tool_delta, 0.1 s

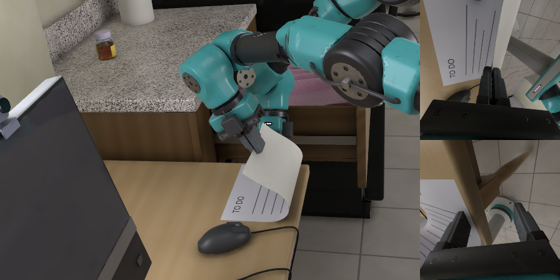R 54 709 1196, -13 86 -49, 22 51 83, 72. L 20 590 1066, 45 88 -12, 85 -47 -22, 2. Camera 1452, -6 47 88, 99 13 0

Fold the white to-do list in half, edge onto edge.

R500501501499500500499 L499464514512499500499
